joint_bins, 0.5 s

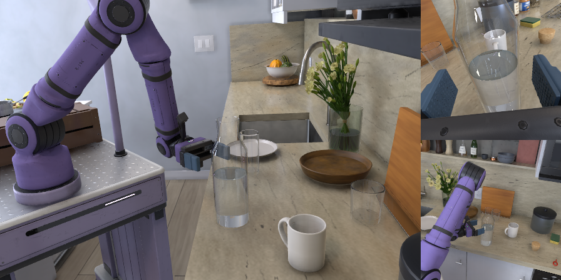R joints -29 43 28 138 48 -102 166, 647 247 165, 100 0 -1, 0 -100 0, 94. Camera 1348 -311 511, -74 59 -31, 64 77 -6

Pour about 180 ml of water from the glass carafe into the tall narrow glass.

135 129 122 114 115 142 120 255
